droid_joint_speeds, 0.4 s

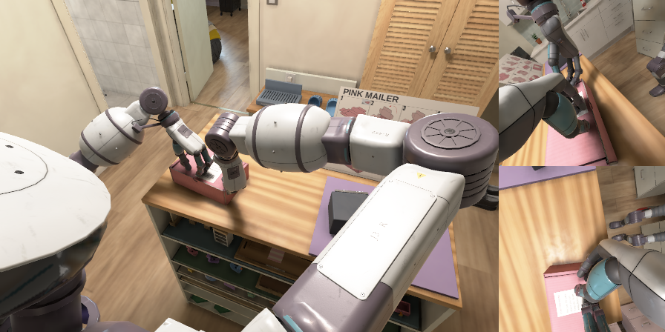R joints 129 29 -109 115 85 -63 -136, 662 63 1001, 57 54 -62, -45 -42 -79, 17, tips 22 40 153, 30 77 155, 6 77 155. L joints 70 42 -31 104 90 -94 -48, 658 191 981, 1 1 -100, 6 100 1, 25, tips 21 -35 153, 30 -80 155, 6 -80 154. Torso joints 452. Base. Camera 78 -266 1649, 67 29 -68, 38 -93 -3

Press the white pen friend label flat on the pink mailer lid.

[0.22, 0.11, 0.08, 0.12, 0.29, -0.18, 0.14, 0.60, -0.001, -0.035, 0.000, 0.000, 0.033, 0.001, -0.001, 0.020, -0.008, 0.12, 0.12, 0.15, -0.02, 0.22, -0.10, 0.07, 0.59, 0.002, 0.032, 0.000, 0.000, -0.033, 0.002, -0.003, -0.032, 0.000, -0.003, 0.000, 0.000, 0.000]
